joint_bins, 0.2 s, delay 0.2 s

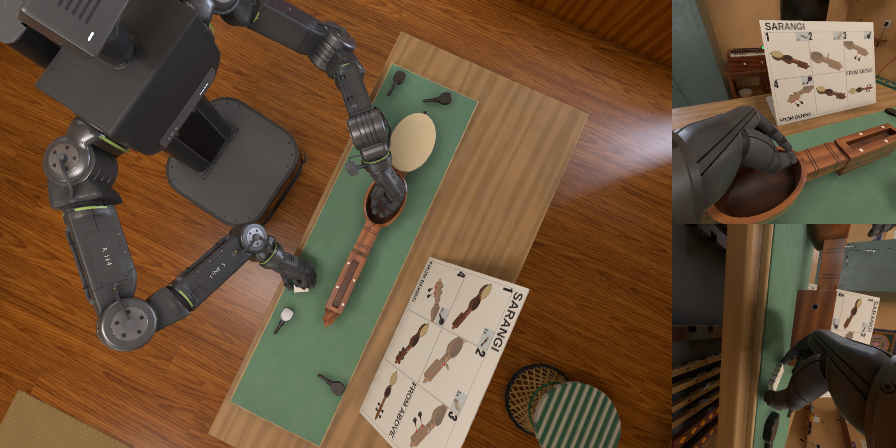R joints 93 44 -126 121 11 -72 54, 525 -199 22, 45 -57 -68, 79 62 0, 27, tips 13 12 104, 13 67 105, 5 37 62, -8 34 55, -17 33 50. L joints 40 24 -33 105 37 -71 65, 588 48 123, 9 -64 -77, -99 -14 0, 0, tips 13 -32 104, 14 -47 105, 5 -37 63, -8 -34 55, -18 -33 50. Torso joints 655. Base. Camera 578 -95 1095, -6 7 -100, 84 55 -1

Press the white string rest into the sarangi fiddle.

128 127 128 127 128 128 128 26 128 129 128 128 127 128 128 128 128 128 128 128 128 128 128 128 128 128 128 128 128 128 0 128 128 128 128 128 128 128 128 128 128 128 128 128 128 128 128 128 128 128
